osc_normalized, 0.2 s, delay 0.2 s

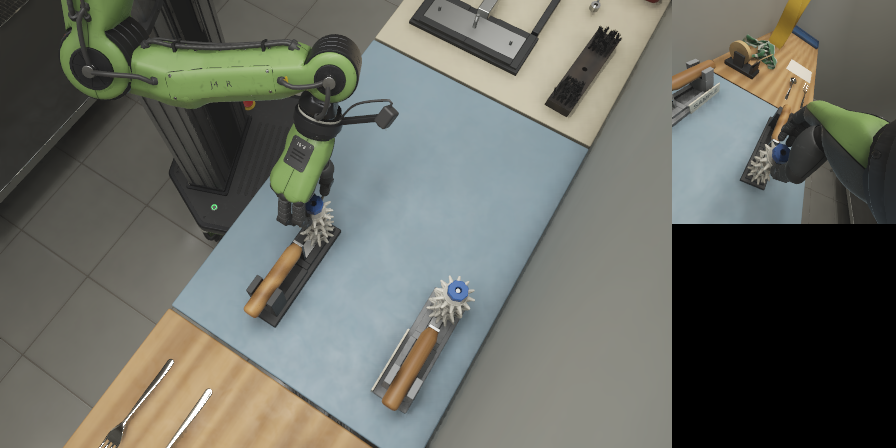R 322 -418 148, 9 1 -100, -41 -91 -4, 38, tips 15 20 124, 24 73 125, 6 73 125, -10 40 64. Base. Camera 438 -731 916, -9 35 -93, 98 22 -1

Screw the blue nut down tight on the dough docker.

[-0.001, -0.002, 0.001, -0.052, 0.024, 0.546, 0.19, 0.000, 0.000, 0.000, 0.000, 0.000, 0.000, 0.000, 0.000, 0.000, 0.000, 0.000, 0.000, 0.000, 0.000, 0.000]
